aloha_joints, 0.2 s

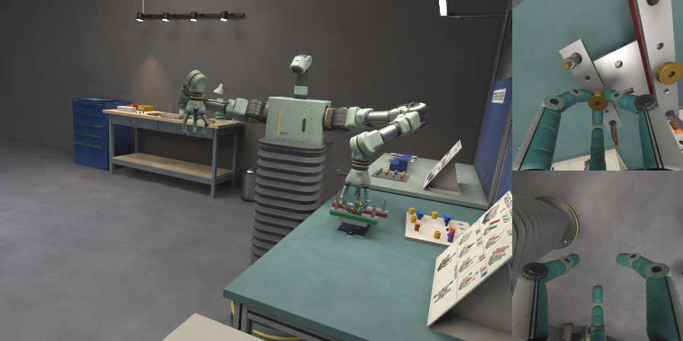R joints 122 88 -94 129 -127 144 -103, 284 -421 270, 0 0 -100, 1 -100 0, 63, tips 0 -39 147, 34 20 147, -34 20 147. L joints 111 58 -128 108 -108 80 -158, 455 353 95, 1 0 -100, -100 2 -1, 24, tips 0 20 146, 16 -10 146, -18 -10 146. Torso joints 404. Base. Camera 1818 453 513, -92 -33 -23, -36 93 7
[1.935, 1.010, -2.237, 1.878, -1.892, 1.390, -2.766, 0.17, 0.000, 0.020, 0.146, 0.016, -0.010, 0.146, -0.018, -0.010, 0.146, 2.135, 1.536, -1.640, 2.253, -2.221, 2.509, -1.793, 0.44, 0.000, -0.039, 0.147, 0.034, 0.020, 0.147, -0.034, 0.020, 0.147, 0.404, 0.000, 0.000, 0.000]

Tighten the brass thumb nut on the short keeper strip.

[1.933, 1.014, -2.229, 1.880, -1.897, 1.400, -2.683, 0.18, 0.000, 0.021, 0.146, 0.017, -0.011, 0.146, -0.019, -0.011, 0.146, 2.135, 1.536, -1.640, 2.253, -2.221, 2.510, -1.793, 0.44, 0.000, -0.040, 0.147, 0.034, 0.020, 0.147, -0.034, 0.019, 0.147, 0.404, 0.000, 0.000, 0.000]
